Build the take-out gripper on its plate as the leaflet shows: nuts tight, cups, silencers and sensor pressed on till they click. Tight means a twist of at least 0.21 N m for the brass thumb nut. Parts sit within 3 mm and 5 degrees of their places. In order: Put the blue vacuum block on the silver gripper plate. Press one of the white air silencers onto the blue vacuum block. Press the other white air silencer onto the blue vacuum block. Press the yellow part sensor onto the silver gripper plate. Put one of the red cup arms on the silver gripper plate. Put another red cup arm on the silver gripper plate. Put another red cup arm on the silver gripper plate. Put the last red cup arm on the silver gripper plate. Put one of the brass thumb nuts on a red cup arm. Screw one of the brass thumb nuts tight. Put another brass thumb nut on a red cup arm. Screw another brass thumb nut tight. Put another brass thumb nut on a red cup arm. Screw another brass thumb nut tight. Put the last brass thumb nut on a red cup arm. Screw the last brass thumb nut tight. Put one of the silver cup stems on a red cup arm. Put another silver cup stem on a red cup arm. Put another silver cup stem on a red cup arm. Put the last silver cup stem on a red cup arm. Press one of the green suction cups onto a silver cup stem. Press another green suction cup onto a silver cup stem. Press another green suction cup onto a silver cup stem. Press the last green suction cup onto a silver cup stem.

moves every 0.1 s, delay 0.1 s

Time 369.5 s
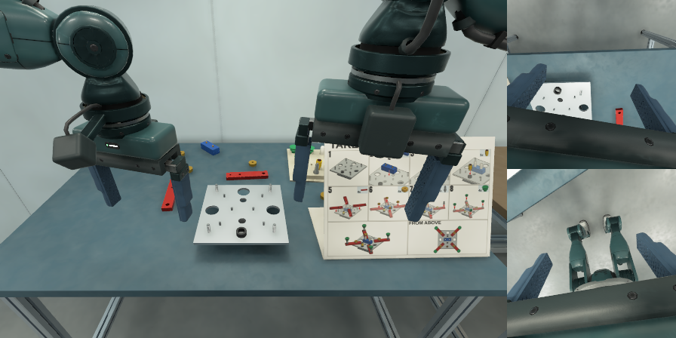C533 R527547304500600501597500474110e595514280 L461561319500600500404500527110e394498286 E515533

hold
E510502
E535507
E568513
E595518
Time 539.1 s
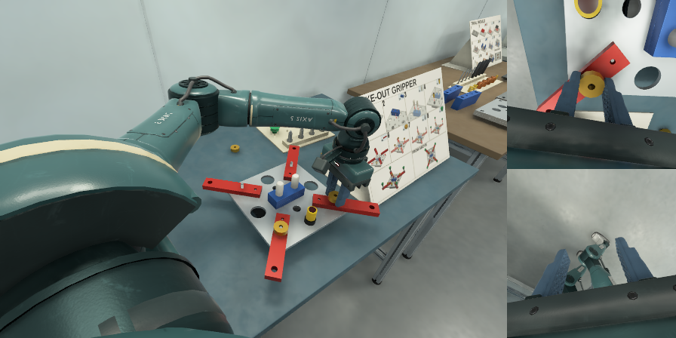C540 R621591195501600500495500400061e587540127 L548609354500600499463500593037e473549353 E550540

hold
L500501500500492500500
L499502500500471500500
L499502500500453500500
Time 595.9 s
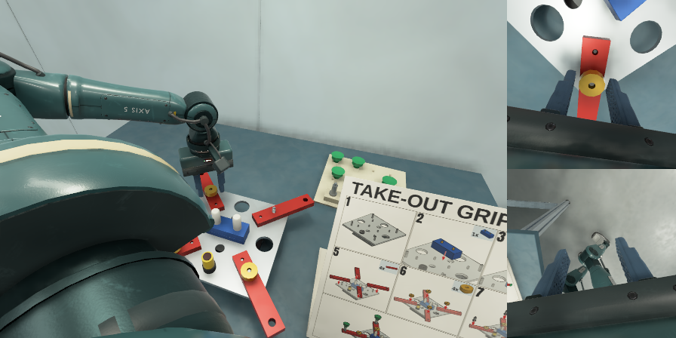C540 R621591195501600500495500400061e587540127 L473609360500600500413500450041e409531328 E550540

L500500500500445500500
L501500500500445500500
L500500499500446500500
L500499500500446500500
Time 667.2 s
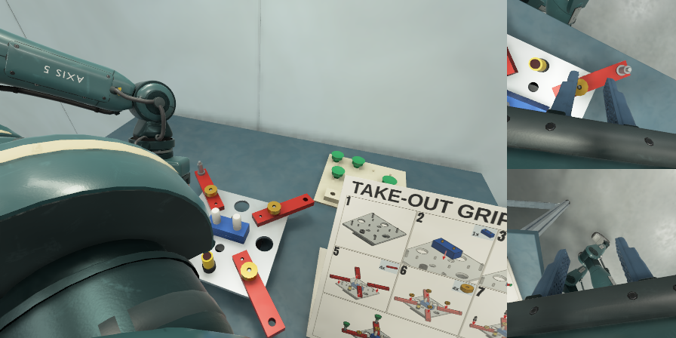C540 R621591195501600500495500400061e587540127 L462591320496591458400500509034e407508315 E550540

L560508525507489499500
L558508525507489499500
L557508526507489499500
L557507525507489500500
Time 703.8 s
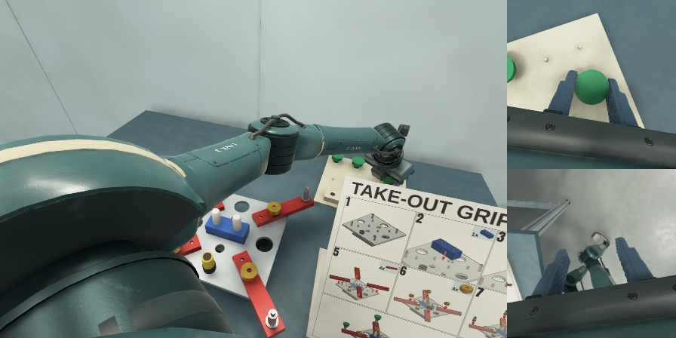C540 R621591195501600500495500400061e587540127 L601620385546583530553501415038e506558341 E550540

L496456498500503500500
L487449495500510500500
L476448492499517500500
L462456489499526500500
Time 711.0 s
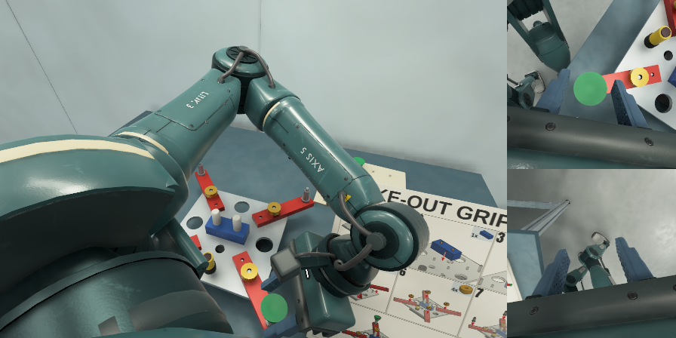C540 R621592195501600500495500400061e587541127 L504597288445584498496500600055e493534350 E550540

L499482507500497499500
L498484516500494497500
L497489531501489493500
L496494545502484491500
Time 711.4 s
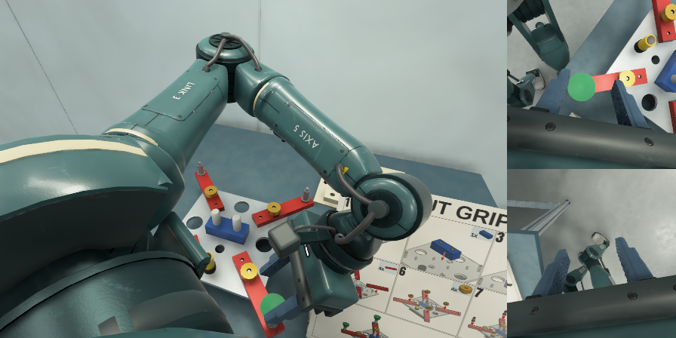C540 R621592195501600500495500400061e587541127 L504590294449586494490501599055e479530353 E550540

L495499553502481489500e425501502
L495502558503480488500e425504495
L494503558505480489500e434509490
L495503557506480490500e448508487
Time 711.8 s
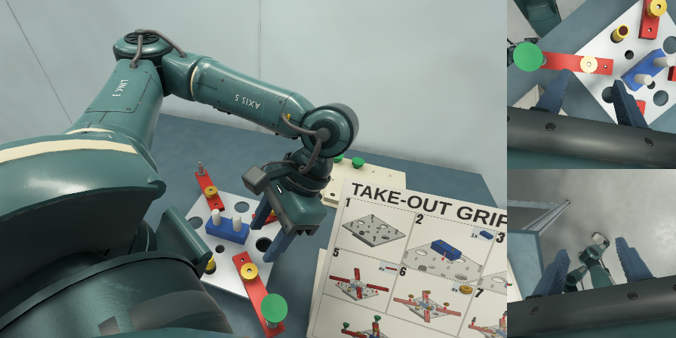C540 R621592195501600500495500400061e587541127 L502590317468593485461501592055e447533352 E550540

L497503557507480490500
L497502557508479490500
L496502558509479491500
L495502558509480491500
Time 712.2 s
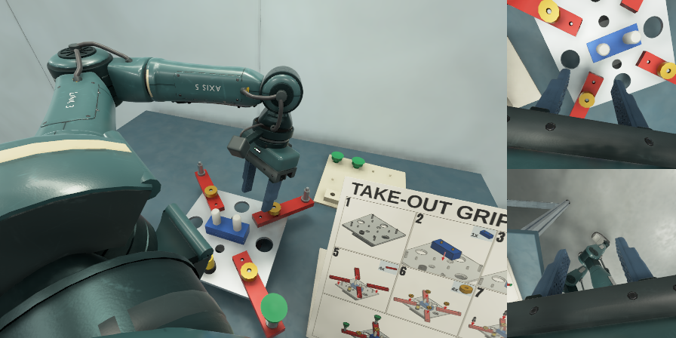C540 R621591195501600500495500400061e587541127 L500590342487598487434501575055e431536346 E550540

L495503553509482492500
L495503544508485495500
L497502533506489497500
L499501524504492497500
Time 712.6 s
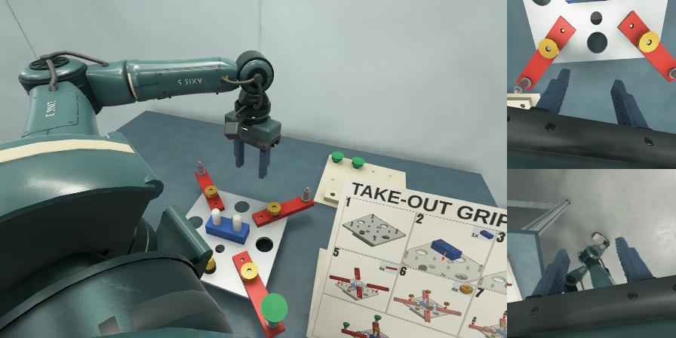C540 R621591195501600500495500400061e587541127 L497591363499600497418501557055e427537343 E550540

L500500513503496498500
hold
L500500500
hold
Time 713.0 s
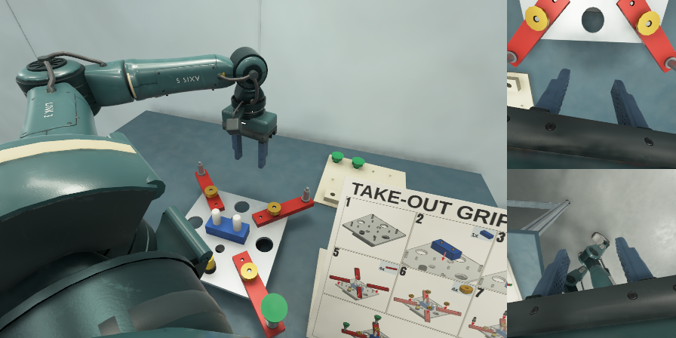C540 R621591195501600500495500400061e587541127 L497592368501600500415501552055e426537343 E550540

L500500500 B500500499
B500499492
B500497478
B499495462
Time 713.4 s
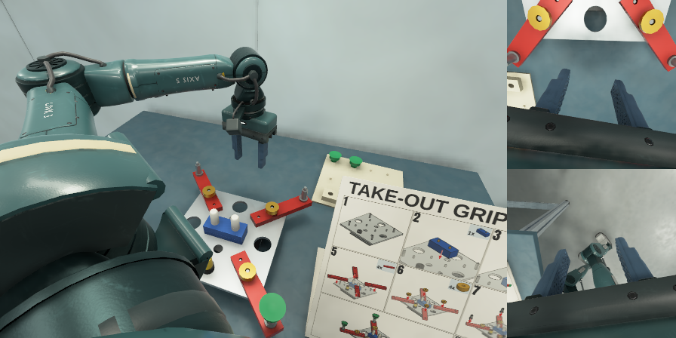C540 R621591195501600499496500400061e587541127 L497592368501600500415501552055e426537343 E550540

B499493448
B499492439
B499492434
B499492432
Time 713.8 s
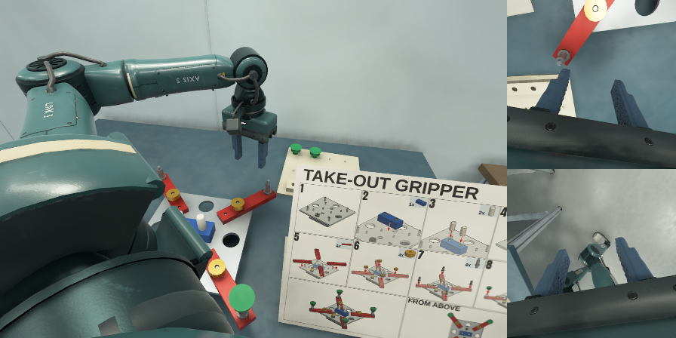C540 R621591195501600500495500400061e587541127 L497592368501600500415501552055e426537343 E550540

B499492434
B499492439
B499493450
B500495462
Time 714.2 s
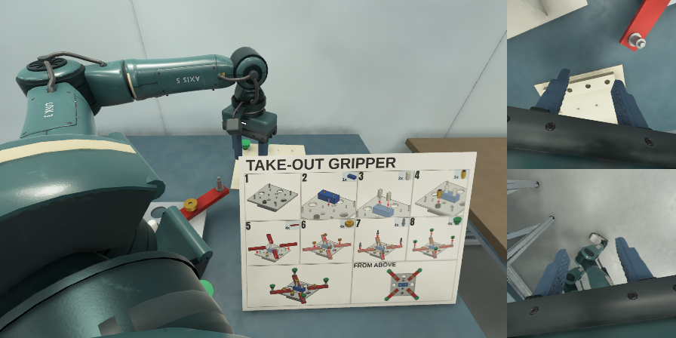C540 R621592195501600500495500400061e587541127 L497591368501600500415501552055e426537343 E550540

B500497477
hold
hold
hold
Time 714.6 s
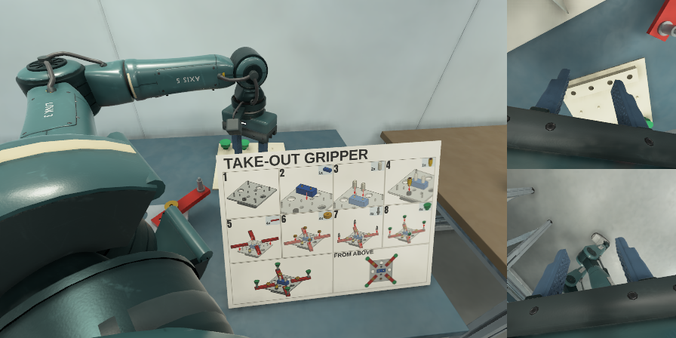C540 R621591195501600500496500400061e587541127 L497592368501600500415501552055e426537343 E550540

hold
hold
L498502504499494501505
L496504509499487501500
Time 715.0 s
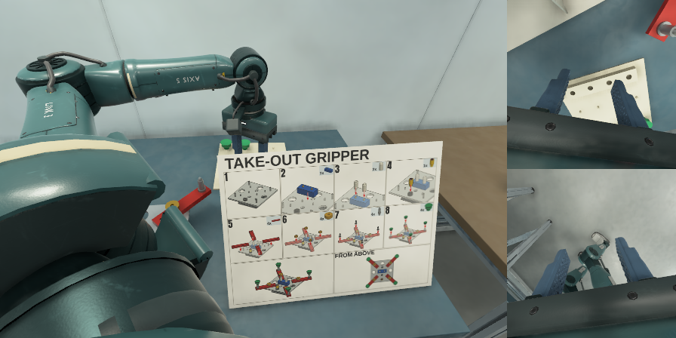C540 R621591195501600500495500400061e587541127 L497592369501600500413501549057e426537343 E550540

L494507516498478501500
L493508521496470501497
L491510525494463501500
L490511529494458500500
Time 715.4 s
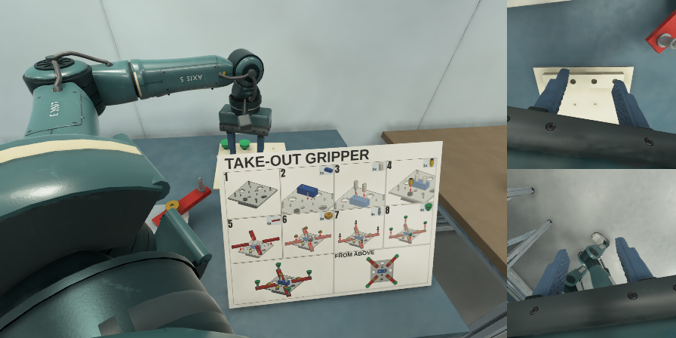C540 R621591195501600500495500400061e587541127 L494595377500600494400501507057e428538344 E550540

L490511530495456499500
L491511530495456498500
L491511531495456497500
L492512532495456497500
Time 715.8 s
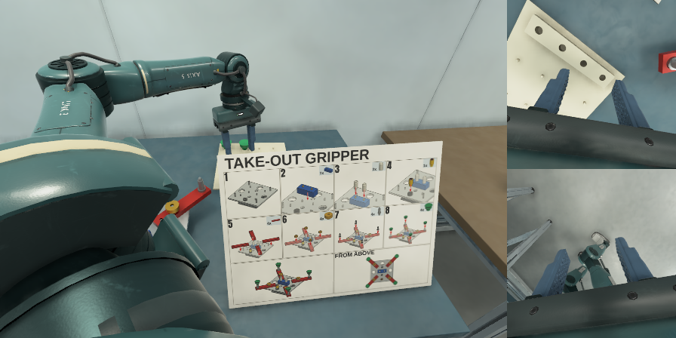C540 R621591195501600500495500400061e587541127 L490600391510599488418501443057e431539346 E550540

L492512533496456496500
L491512533498456495500e503500502
L490511534499456494500e501500501
L490511536499456494500e503502502
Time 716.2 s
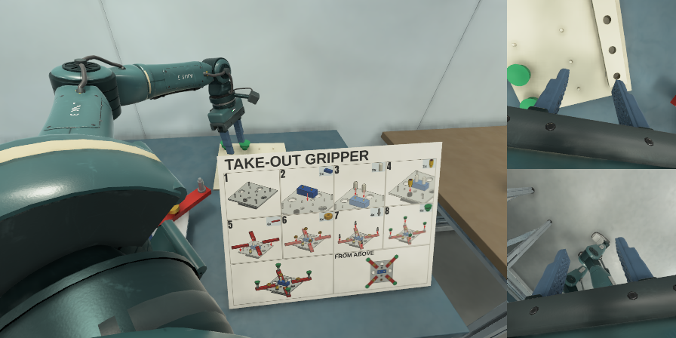C540 R621592195501600500495500400061e587541127 L486606406524597494473501404057e434540347 E550540

L490512536500456494500e503504502
L490512536501456494500e502503500
L489512535502456494500
L488511535503456494500
